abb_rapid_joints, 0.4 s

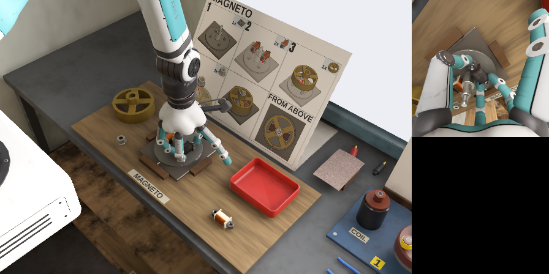R joints -11 57 108 -1 15 -167, 515 89 44, 0 -1 -100, -100 0 0, 40, tips 0 -38 146, 106 -34 134, 13 19 146, -14 19 146, -106 -34 133. Torso joints 849. Camera 40 -462 817, 49 50 -71, 70 -71 -1
MoveAbsJ [-11.2,56.9,107.7,-1.3,15.4,-167.3], vmax, fine, tool0;
g_MoveTo 40.5;
Set_thumb [0.0,-38.1,146.4];
Set_index [106.1,-34.4,133.6];
Set_middle [13.2,18.9,146.1];
Set_ring [-13.9,19.0,146.1];
Set_little [-106.3,-34.4,133.4];
Set_torso [849.3];

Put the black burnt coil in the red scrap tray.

MoveAbsJ [-11.2,56.3,108.2,-1.3,15.6,-167.4], vmax, fine, tool0;
g_MoveTo 25.3;
Set_thumb [0.0,-30.3,144.2];
Set_index [106.3,-35.1,134.0];
Set_middle [6.9,14.5,142.6];
Set_ring [-10.4,17.5,144.9];
Set_little [-106.0,-34.2,133.2];
